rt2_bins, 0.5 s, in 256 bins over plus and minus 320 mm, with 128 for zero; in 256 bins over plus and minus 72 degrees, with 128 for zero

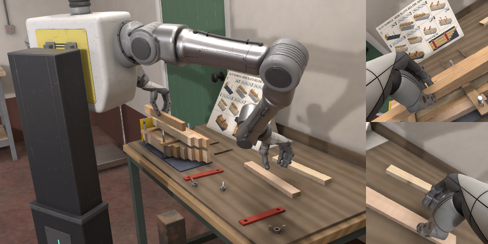R 411 -468 88, 8 9 -99, 84 -55 2, 39, tips 14 23 134, 25 78 135, 7 78 135, -11 79 132. L 512 75 192, -5 -9 -99, -88 47 0, 12, tips 16 -36 134, 26 -64 135, 7 -64 135, -11 -64 131. Base. Camera -905 -997 716, 79 54 -31, 54 -84 -8

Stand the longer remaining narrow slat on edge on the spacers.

0 128 127 126 128 129 128 157 128 128 128 128 128 128 128 128 128 128 128 128 128 128 128 128 128 128 255 128 129 128 128 127 128 128 128 128 128 128 128 128 128 128
